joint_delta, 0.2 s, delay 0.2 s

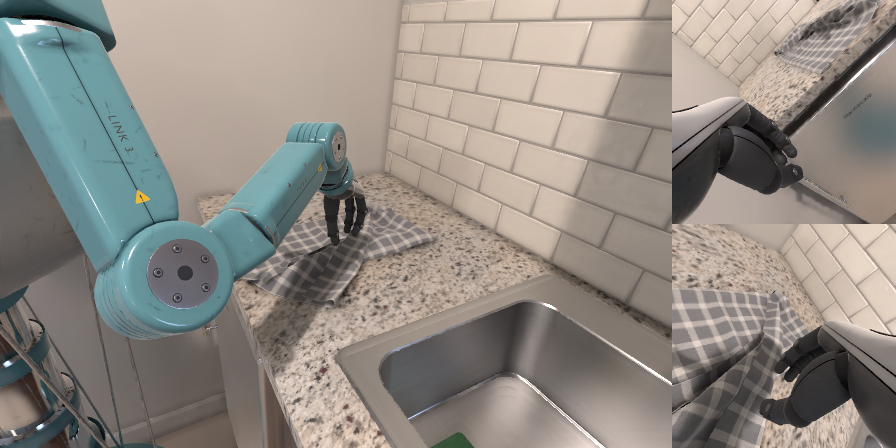R joints -20 31 27 120 31 -69 11, 342 -463 996, 3 -1 -100, 96 -27 3, 35, tips 15 22 124, 21 72 126, 4 72 125. L joints 2 27 -45 124 15 -56 6, 308 31 956, 12 -13 -98, -66 73 -18, 10, tips 15 -34 124, 21 -59 125, 4 -60 125. Torso joints 470. Camera -243 -619 1324, 85 25 -46, 30 -95 5

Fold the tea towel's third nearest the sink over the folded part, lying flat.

R346478552517606606372500t500500500i500500500m500500500 L500500500500499500500501t500500500i500500500m500500500
